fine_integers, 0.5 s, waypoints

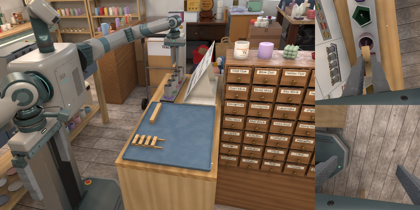R 306 -471 238, 0 0 -100, 0 -100 0, 128. L 519 582 173, 0 -1 -100, -99 13 0, 15. Camera 703 -872 715, -18 85 -50, 98 18 -6
30556,-47053,23848,31410,1,-27,12800,51947,58205,17343,20644,-23510,119,1520

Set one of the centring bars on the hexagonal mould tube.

30562,-47023,23863,31396,17,-30,12800,51793,69370,15850,20582,-23667,141,0
